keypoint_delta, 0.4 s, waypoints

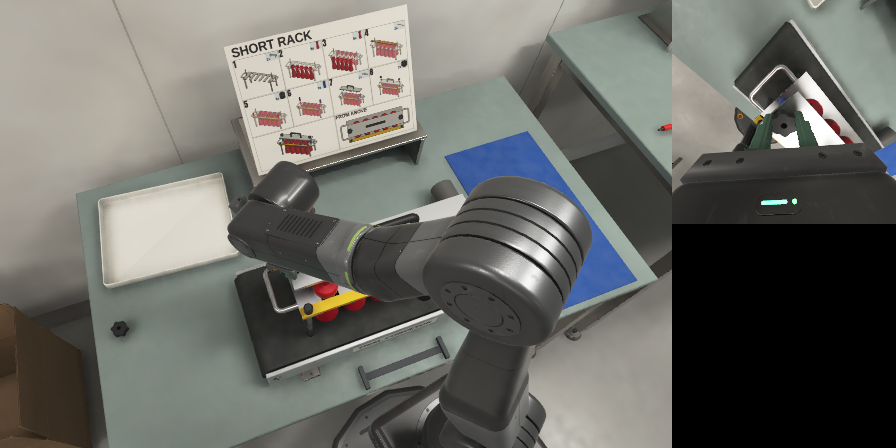R -62 793 375, 0 100 0, 30 0 95, 31. Base. Camera 1082, 1 87 50, 100 -1 0

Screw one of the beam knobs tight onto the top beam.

R500500500496499484505499514
